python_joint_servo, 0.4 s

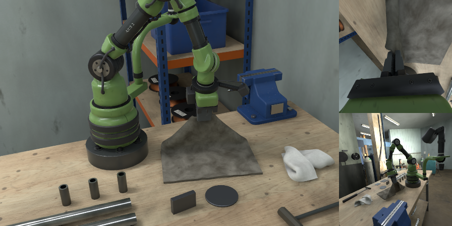R joints -15 36 124 25 34 -57, 227 110 117, -16 24 -96, 52 -81 -28, 5. Camera 611 -764 602, -44 78 -45, 88 47 -5
arm.servo_j([-0.259, 0.634, 2.164, 0.429, 0.593, -0.999])
arm.gripper.move(0.005)

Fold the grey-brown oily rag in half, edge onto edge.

arm.servo_j([0.105, 0.880, 1.837, 0.271, 0.944, -1.365])
arm.gripper.move(0.006)
